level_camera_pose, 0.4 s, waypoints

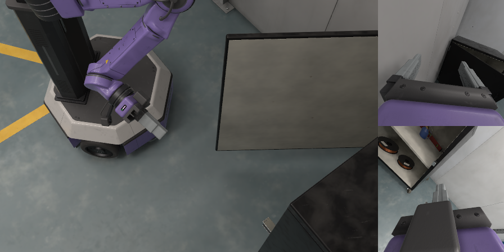R -91 1155 496, 73 27 -62, -20 -79 -58, 0. L 262 893 1233, 84 7 -53, -53 -9 -84, 94. Camera 1959, -1 91 41, 100 2 0
R477789374573527438480421442000 L566723558584507447447491416094

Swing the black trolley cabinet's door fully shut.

R495788408564543437457452424000
